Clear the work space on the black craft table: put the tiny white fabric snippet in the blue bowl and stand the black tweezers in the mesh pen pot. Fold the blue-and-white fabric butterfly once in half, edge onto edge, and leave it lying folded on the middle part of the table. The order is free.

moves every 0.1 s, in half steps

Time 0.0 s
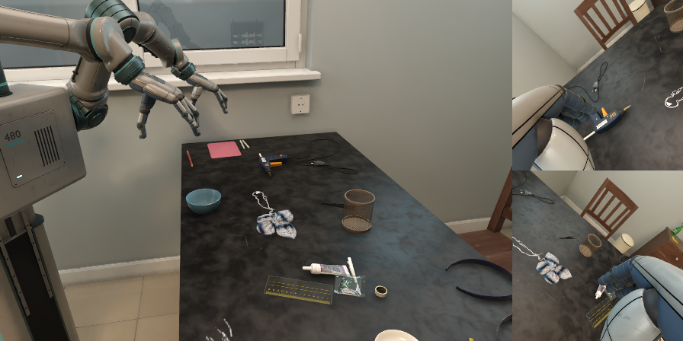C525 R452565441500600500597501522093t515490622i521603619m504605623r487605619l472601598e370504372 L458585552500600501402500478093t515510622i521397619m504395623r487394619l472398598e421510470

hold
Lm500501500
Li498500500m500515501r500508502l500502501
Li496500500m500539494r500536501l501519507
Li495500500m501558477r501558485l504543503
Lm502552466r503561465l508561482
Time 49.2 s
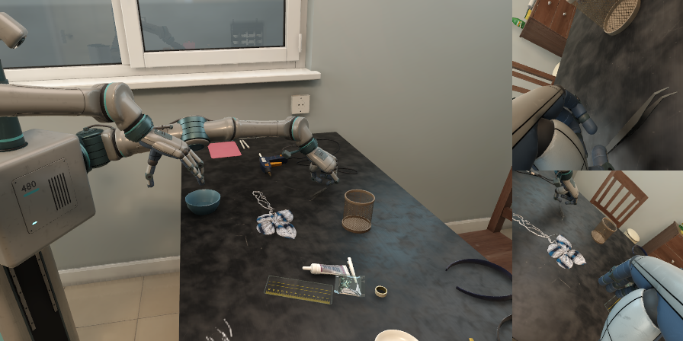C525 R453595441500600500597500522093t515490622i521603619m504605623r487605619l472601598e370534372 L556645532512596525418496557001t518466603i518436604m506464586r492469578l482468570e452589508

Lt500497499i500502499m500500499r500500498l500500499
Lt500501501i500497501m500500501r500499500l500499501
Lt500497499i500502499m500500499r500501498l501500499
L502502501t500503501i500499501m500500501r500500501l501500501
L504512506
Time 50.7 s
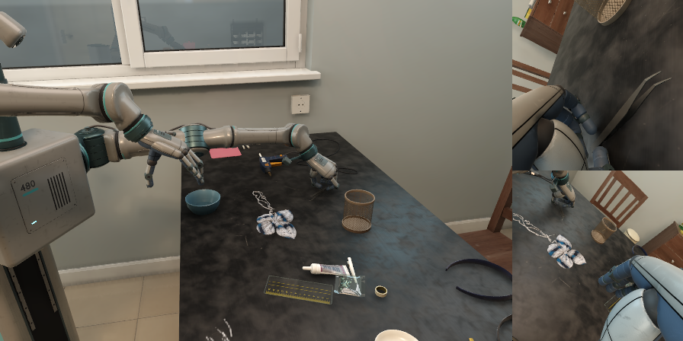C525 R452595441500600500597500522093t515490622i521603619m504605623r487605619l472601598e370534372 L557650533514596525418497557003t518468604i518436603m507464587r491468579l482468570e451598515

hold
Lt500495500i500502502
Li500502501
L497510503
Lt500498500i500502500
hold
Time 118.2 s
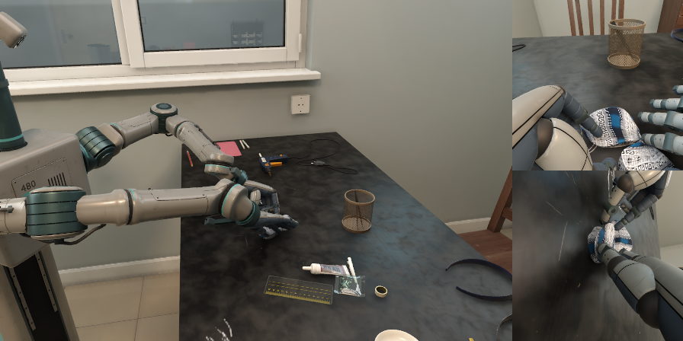C525 R510649443538589473541510591024t555604574i529636596m504650597r483641593l461620581e413584390 L509646480526582450412500453013t514475622i515431623m506464587r491469579l482468570e418592558

R502482505i499502498 L502488501t499500500
R502482507i498504496 L500484500t501499500
R502482507i497504496 L500484500
R500486506 L500484500t501499500
R501492504
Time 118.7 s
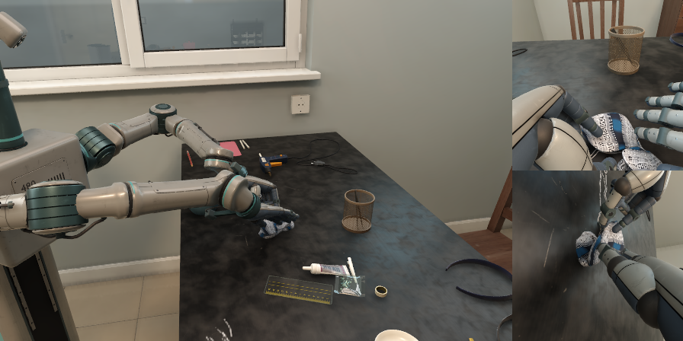C525 R510644445538589473541510591026t555604574i527640593m504650597r483641593l461620581e412582391 L509642480527582450412500453012t515474622i515431623m506464587r491469579l482468570e417592558

hold
hold
hold
hold
L501490498
L501482498
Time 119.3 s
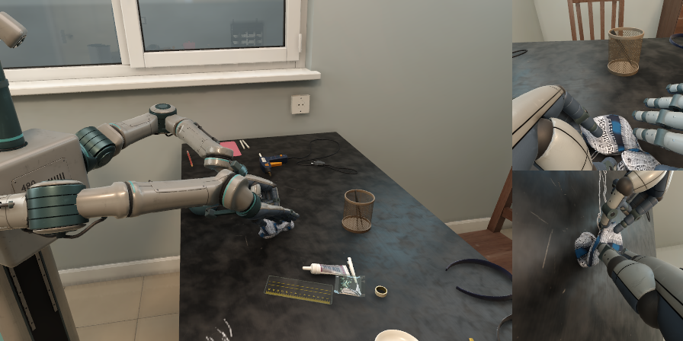C525 R510644445538589473541510591026t555604574i526640593m504650597r483641593l461620581e412582391 L509641479527582450412500453012t515474622i515431623m506464587r491469579l482468570e418592558

L501478498
L501480498
L500478500
L499476502498500499500
L499474504
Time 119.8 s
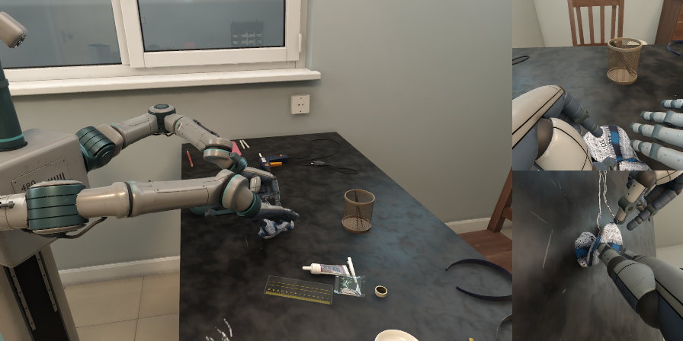C525 R510644445538589473541510591026t555604574i526640593m504650597r483641593l461620581e412582391 L509635480527582449412500453012t515474622i515431623m506464587r491469579l482468570e417593558

L496474505
L496472505
L495474507
L496486505
hold
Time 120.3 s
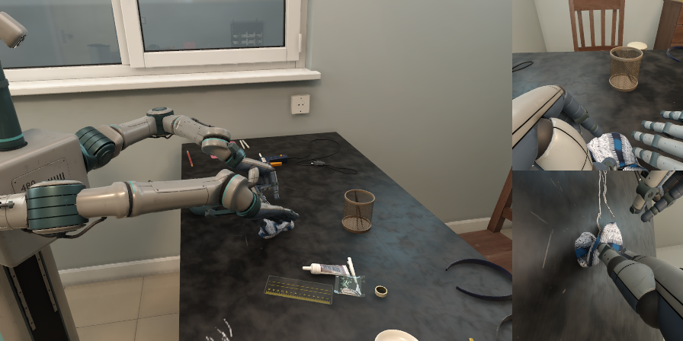C525 R510644445538589473541510591026t555604574i526640593m504650597r483641593l461620581e412582391 L508629481527582449412500453012t515474622i515431623m506464587r491469579l482468570e415595559

hold
R492508493
R485516488
R488516492e497502480
R493516495
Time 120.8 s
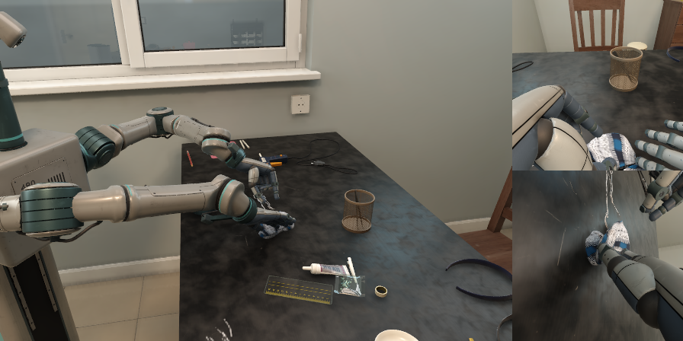C525 R508647443538589473541510591026t555604574i526640593m504650597r483641593l461620581e412582388 L508629481527582449412500453012t515474622i515431623m506464587r491469579l482468570e415595559

R499516497 L502500501
R500514500
R500514500
R500514500
R501514498
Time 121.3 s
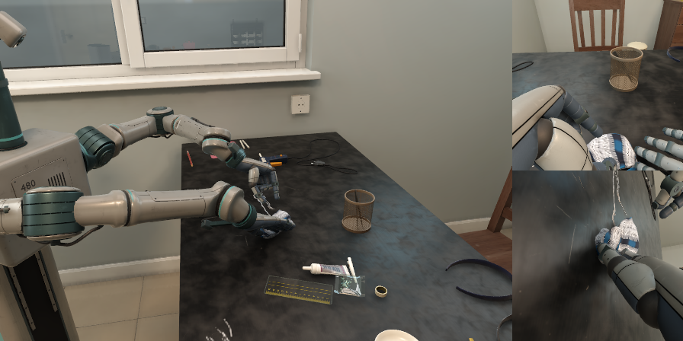C525 R508651443538589473541510591027t555604574i525641591m504650597r483641593l461620581e412584388 L508629481527582449412500453012t515474622i515431623m506464587r491469579l482468570e415595559

R500514500i501500501
R500512500i502499502
Ri503498503
Rt499501500
R500506500t500501500i504496504
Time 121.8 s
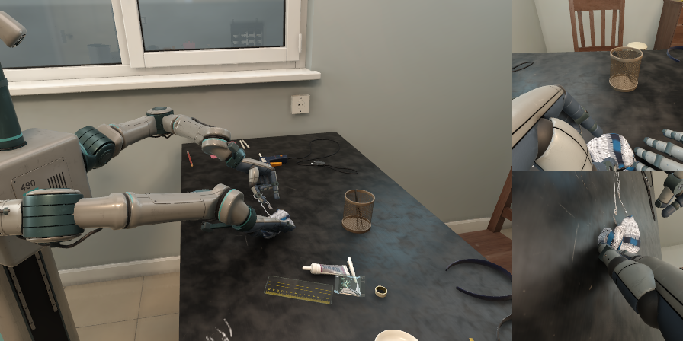C525 R508652443538589474541509591027t555604574i525642589m504650597r483641593l461620581e412584387 L508629481527582449412500453012t515474622i515431623m506464587r491469579l482468570e415595559

Ri504496505
Ri504496505
Ri505495506
hold
Ri505494506
Ri505494506
hold
R499502497i505494507
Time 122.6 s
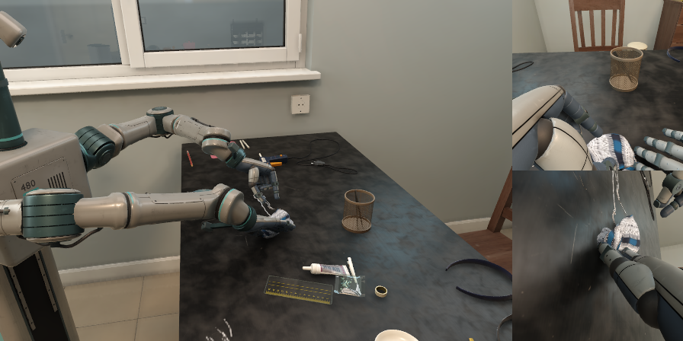C525 R508652443538589474542508591026t555604574i526641590m504650597r483641593l461620581e412584387 L508629481527582449412500453012t515474622i515431623m506464587r491469579l482468570e415595559

R499496497
R500490500
R500486500i503495505
R502480501i501497503 L500500500
R504472499i500499501
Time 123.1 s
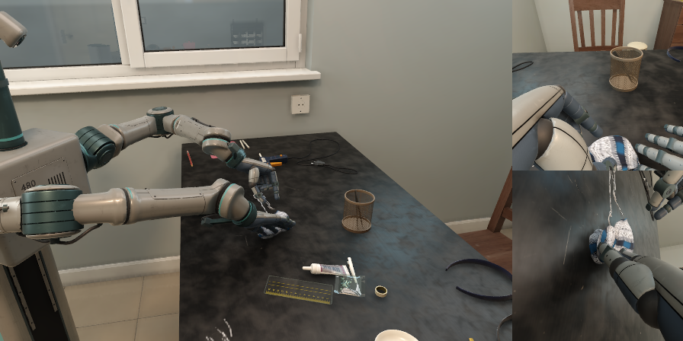C525 R508648443538589473541510591024t555604574i531636597m504650597r483641593l461620581e412582388 L508629481527582449412500453012t515474622i515431623m506464587r491469579l482468570e415595559

R506466496i498503498
R508464494i497504496
R510468491i497504496
R511474487
R508484490i499501498
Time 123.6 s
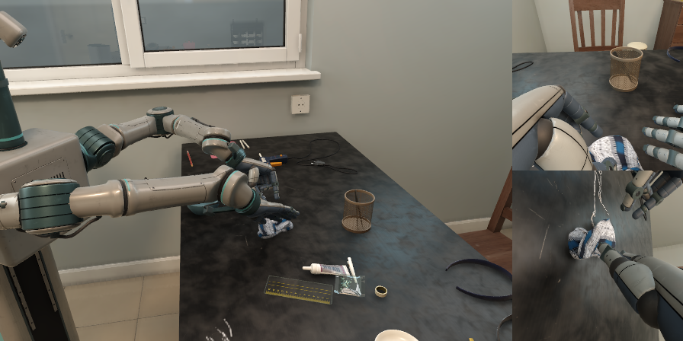C525 R510640441538589473541510591026t555604574i527640593m504650597r483641593l461620581e412580388 L508629481527582449412500453012t515474622i515431623m506464587r491469579l482468570e415595559

Ri500501498
Ri499500500
Ri500500501
R497504501 L499502497t500495500i500505500
R490518503494498498500 L495510483500496500500
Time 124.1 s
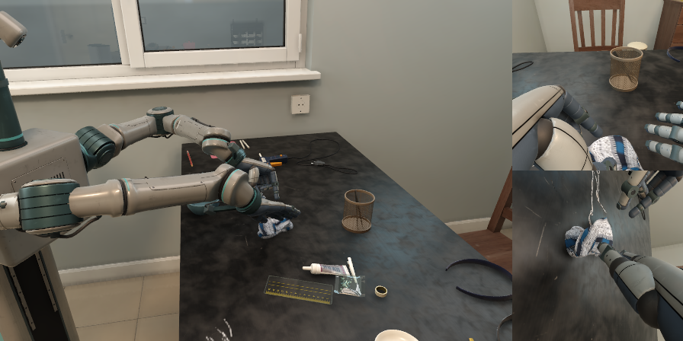C525 R510639441537589473541510591026t555604574i527640592m504650597r483641593l461620581e412580388 L508629481527582449412500453011t515473622i515431623m506464587r491469579l482468570e415595559

R486532504489498496500i500500499 L492520469500492500500t500498500i500503500
R486532504491500497500e502500501 L491526461502492501500t501493498i501508499m500501499r500500498
R491526501494500498500e501504498 L489528460502492501500t500500499i500501500m500501500r500500499
R496520499 L487526459500490500500t501490497i502511498m500501498r500501497l501500499
R499518502 L488526462500492500500t499502501i499497500m500499501r500501500l500500501
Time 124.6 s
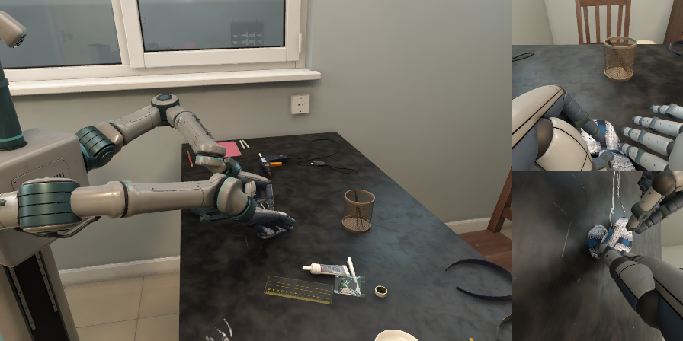C525 R508646441540586467541515590026t555604574i527641592m504650597r483641593l461620581e412580388 L505636471531582452416500446000t516467621i516439622m506464586r491469578l482468570e423582553

R499516502 L492524476500496500500i499497500m500499501r500501500
R500516500 L495522490i499494501r500500501
R500516500 L498520499t500502501
R500516500 L499522504500500500500
Ri501499501 L499522504r500500499
